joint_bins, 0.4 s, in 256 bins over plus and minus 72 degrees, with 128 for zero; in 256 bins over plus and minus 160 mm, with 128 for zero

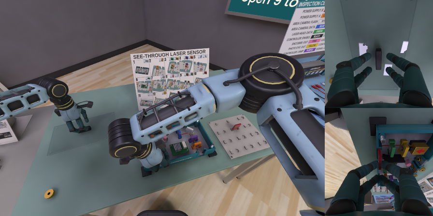R joints 104 -3 -106 109 97 -94 92, 312 3 93, 15 -38 -91, 96 28 4, 0, tips 19 -6 130, 19 10 131, -19 6 130, -19 -4 130. L joints 95 67 -107 93 91 -77 45, 484 381 51, 0 0 -100, -94 -34 0, 32, tips 18 24 131, 19 -24 131, -19 -24 131, -19 24 131. Torso joints 699. Base. Head 0 47. Camera 133 2 549, 68 0 -73, 0 -100 0

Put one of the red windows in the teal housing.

126 127 126 127 126 130 129 1 128 128 128 128 128 128 128 128 128 128 128 128 128 128 128 128 128 128 128 72 128 128 128 128 128 128 128 128 128 128 128 128 128 128 128 128 128 128
